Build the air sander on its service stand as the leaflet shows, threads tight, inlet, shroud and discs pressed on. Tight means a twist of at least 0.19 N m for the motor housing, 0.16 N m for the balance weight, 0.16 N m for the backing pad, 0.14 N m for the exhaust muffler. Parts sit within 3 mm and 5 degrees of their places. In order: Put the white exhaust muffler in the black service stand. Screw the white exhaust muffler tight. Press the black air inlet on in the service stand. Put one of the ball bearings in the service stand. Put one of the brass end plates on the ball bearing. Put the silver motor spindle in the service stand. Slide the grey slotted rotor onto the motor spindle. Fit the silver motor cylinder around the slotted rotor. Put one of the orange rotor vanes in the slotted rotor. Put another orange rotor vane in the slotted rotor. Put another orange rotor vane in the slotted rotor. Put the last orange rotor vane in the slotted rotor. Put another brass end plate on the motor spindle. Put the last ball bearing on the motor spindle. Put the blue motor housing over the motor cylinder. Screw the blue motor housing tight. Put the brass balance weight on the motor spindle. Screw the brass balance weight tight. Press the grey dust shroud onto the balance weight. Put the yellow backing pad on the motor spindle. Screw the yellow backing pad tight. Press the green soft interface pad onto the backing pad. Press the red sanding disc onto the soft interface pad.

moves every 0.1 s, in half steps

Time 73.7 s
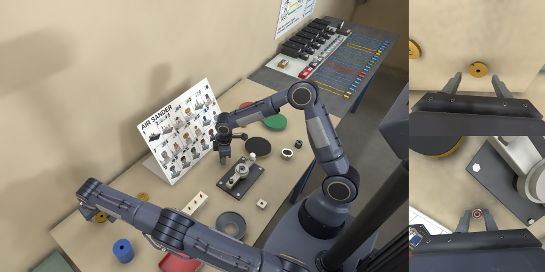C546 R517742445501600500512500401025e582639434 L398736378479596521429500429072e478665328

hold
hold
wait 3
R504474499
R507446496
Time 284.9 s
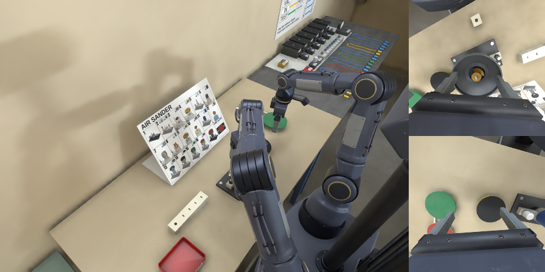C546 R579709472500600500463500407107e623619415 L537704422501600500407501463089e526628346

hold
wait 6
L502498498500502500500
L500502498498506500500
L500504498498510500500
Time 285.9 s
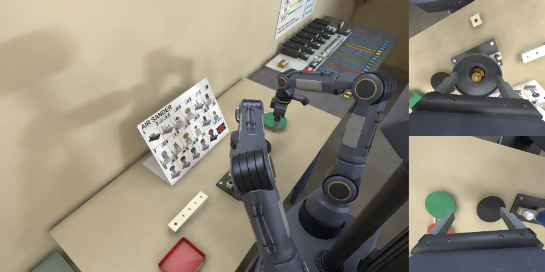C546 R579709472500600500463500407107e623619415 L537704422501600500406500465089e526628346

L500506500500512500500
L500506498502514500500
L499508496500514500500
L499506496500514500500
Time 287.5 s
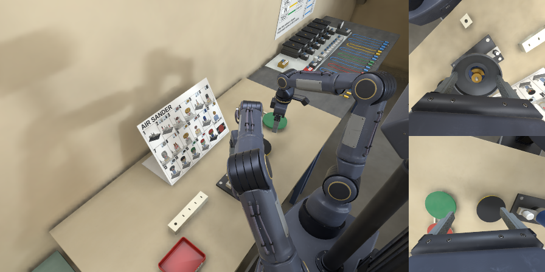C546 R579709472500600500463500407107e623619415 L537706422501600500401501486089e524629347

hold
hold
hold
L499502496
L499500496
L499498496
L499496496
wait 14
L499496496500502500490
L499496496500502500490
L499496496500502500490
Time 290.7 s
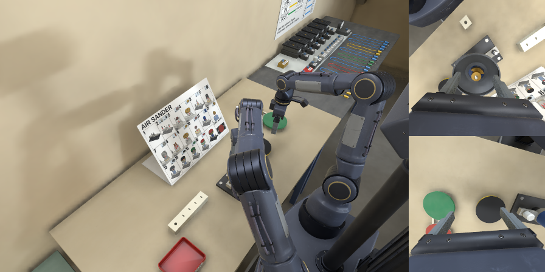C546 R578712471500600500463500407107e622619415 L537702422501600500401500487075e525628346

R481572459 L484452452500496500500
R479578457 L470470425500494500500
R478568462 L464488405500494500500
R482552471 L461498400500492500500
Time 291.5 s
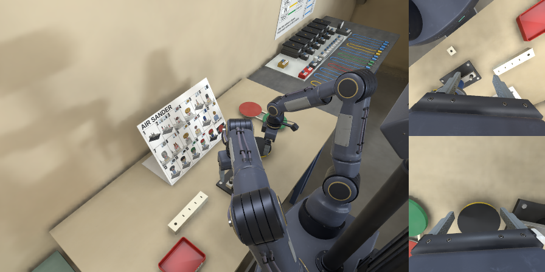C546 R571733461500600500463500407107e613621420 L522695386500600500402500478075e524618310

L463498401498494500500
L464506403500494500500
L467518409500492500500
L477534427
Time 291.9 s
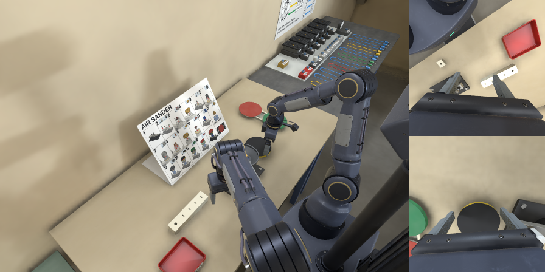C546 R571733461500600500463500407107e613621420 L514697366500600501404501473075e530618292

L490550459
L499552486
L502542498
L502524500
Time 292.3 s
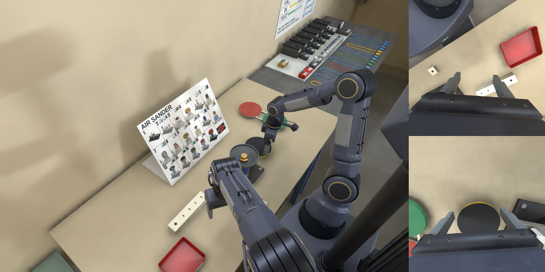C546 R571733461500600500463500407107e613621420 L513707361501600500404500472075e530618291

L504510499
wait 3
L500498498
hold
hold
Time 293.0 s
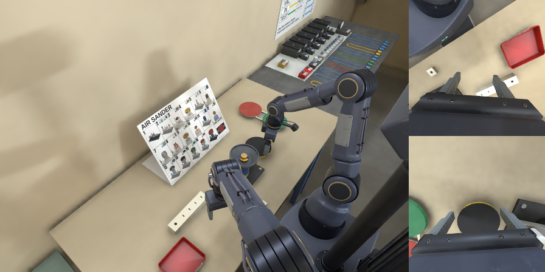C546 R571733461500600500463500407107e613621420 L513709361500600500404500472075e529618292

hold
hold
hold
L502500500
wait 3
R501514496500504500500
R500530492500508500500
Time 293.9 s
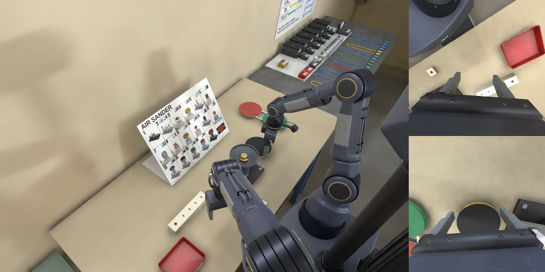C546 R571734460500600500462500408107e612621421 L513709361500600500404500472075e529618292

R499536494500508500500
R498528498
R496520501
R493514504
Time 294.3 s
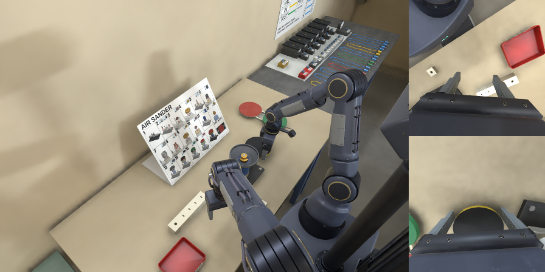C546 R570741460500600500459500409107e608623423 L513709361500600500404500472075e529618292

R491508504
R489502504
hold
hold
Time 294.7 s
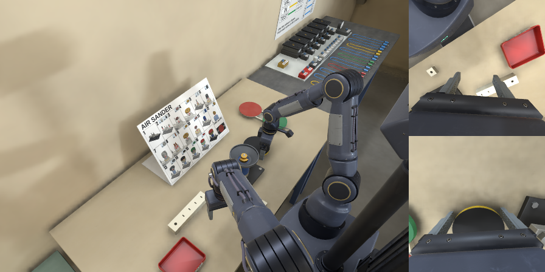C546 R568742461500600500459500409107e605624425 L513709361500600500404500472075e529618292

R500498498
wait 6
R501500496
R500500498
R496500501
R494500501
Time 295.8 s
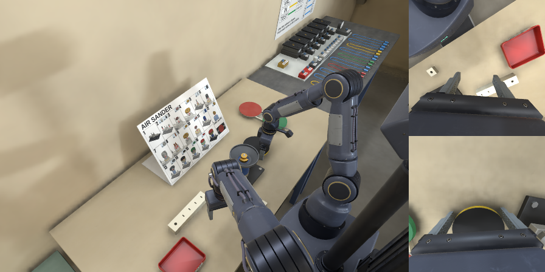C546 R568742461500600500459500409107e605624425 L513709361500600500404500472075e529618292

R494500501
hold
hold
R502498498500502500494
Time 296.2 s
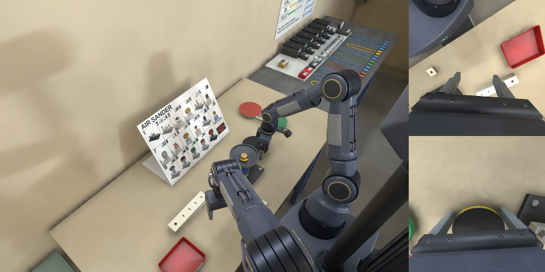C546 R567742461500600500459500409107e604625425 L513709361500600500404500472075e529618292

hold
hold
R502498500500500500504
hold
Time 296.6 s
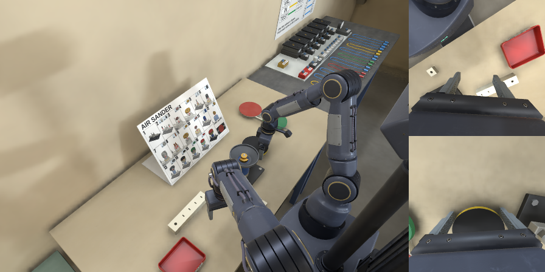C546 R567742461500600500458500409102e604625425 L513709361500600500404500472075e529618292

hold
hold
R500496498
R500492498
hold
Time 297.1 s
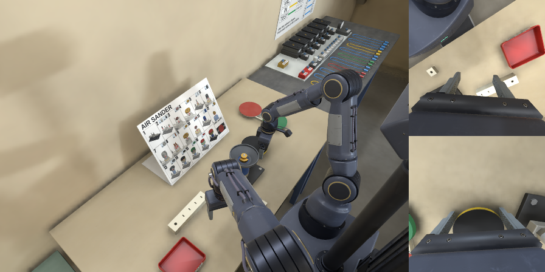C546 R567741461500600500458500409101e605624425 L513709361500600500404500472075e529618292

hold
hold
hold
hold
R502502498
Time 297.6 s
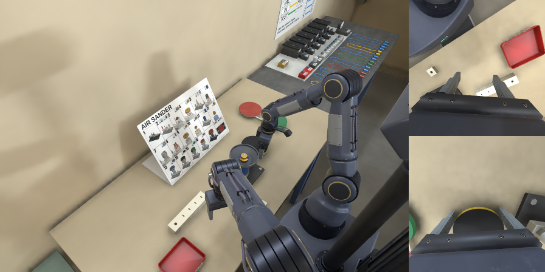C546 R567742461500600500458500409101e605624425 L513709361500600500404500472075e529618292

R502504500500500500508
R502504500
hold
hold
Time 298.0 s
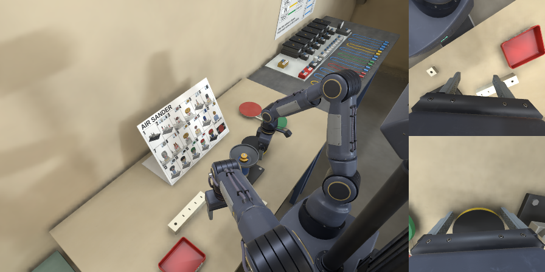C546 R567742462500600500458500409109e604625425 L513709361500600500404500472075e529618292

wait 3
R504498497
R505498497
hold
hold
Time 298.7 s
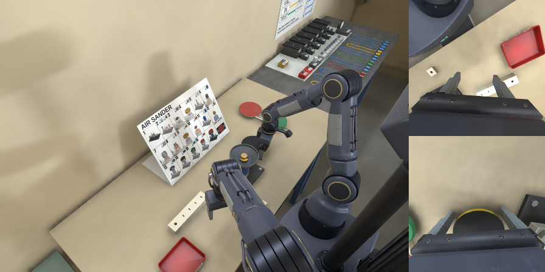C546 R567742461500600500458500409109e605625425 L513709361500600500404500472075e529618292

hold
R502498500500494500500
R502498502500488500500
R503498505502484500500
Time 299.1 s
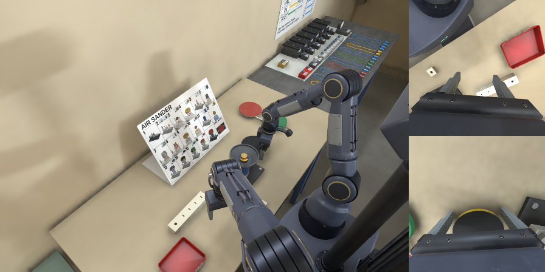C546 R568742462501600500463500407109e605625425 L513709361500600500404500472075e529618292

R503498505502482500500
R497498505500488502500
R489498504
R488498502500500500500
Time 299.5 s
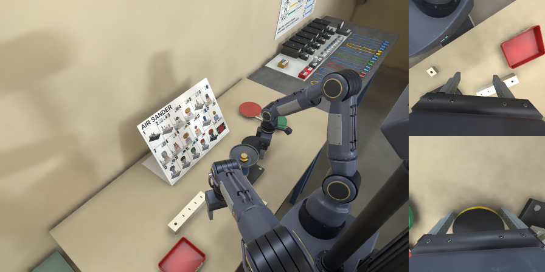C546 R567742463500600500470500405109e605625426 L513709361500600500404500472075e529618292

R494498501
R498498500
hold
hold
R502498498500500500492
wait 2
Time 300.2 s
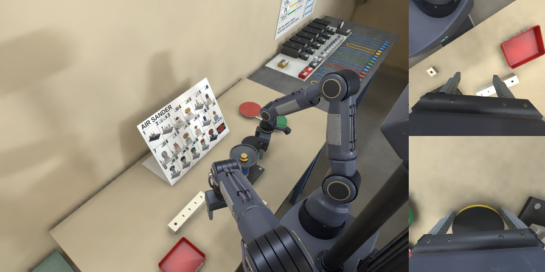C546 R566742463500600500470500405109e604625426 L513709361500600500404500472075e529618292

hold
R500500500
hold
R502498500500500500492
R502494498
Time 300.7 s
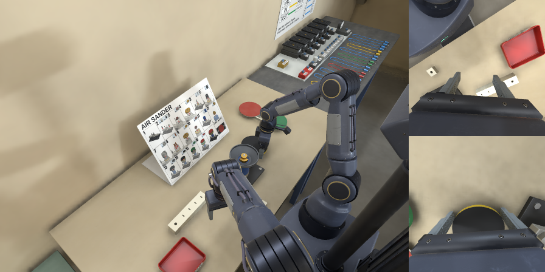C546 R566742463500600500470500405108e604625426 L513709361500600500404500472075e529618292

R502492498
hold
hold
hold
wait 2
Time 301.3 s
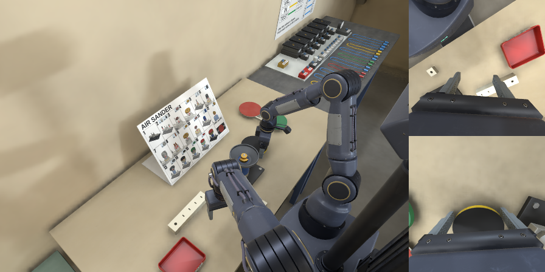C546 R566741463501600500470500405107e605625426 L513709361500600500404500472075e529618292

R500472500
R500444502
R500424502
R500418500
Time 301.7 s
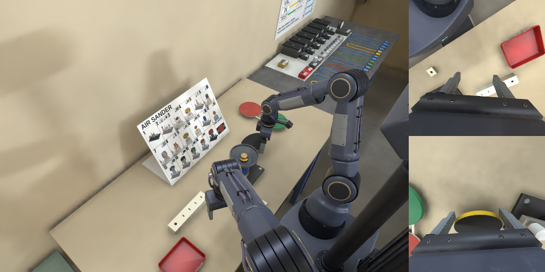C546 R566731464500600500470500405100e610622422 L513709361500600500404500472075e529618292

R500414498
R501414494
R502522500
R500558502
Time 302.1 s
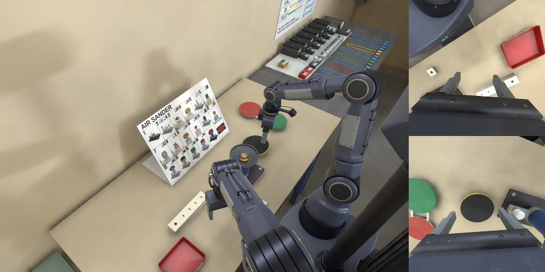C546 R565721464500600501470500405100e615620418 L513709361500600500404500472075e529618292

R500532502500500500505
R502496498
R503500495500500500500
hold
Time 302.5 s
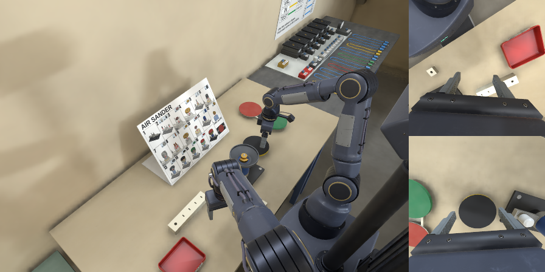C546 R565725464500600500470500405100e613621420 L513709361500600500404500472075e529618292

hold
R502500500500500500497
R504502497
R509516496
